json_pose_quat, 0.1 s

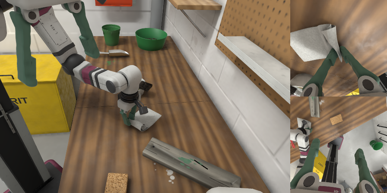R 526 41 440, 0 0 -100, 0 -100 0, 100. L 425 320 27, -1 0 -100, 3 -100 0, 7. Camera 788 -106 594, -45 65 -62, 80 60 5
{"right": {"position": [0.526, 0.041, 0.440], "rotation": [0.000, 1.000, 0.000, 0.000], "gripper": 0.100}, "left": {"position": [0.425, 0.320, 0.027], "rotation": [0.001, 1.000, 0.017, -0.003], "gripper": 0.007}}

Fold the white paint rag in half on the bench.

{"left": {"position": [0.425, 0.313, 0.022], "gripper": 0.026}}
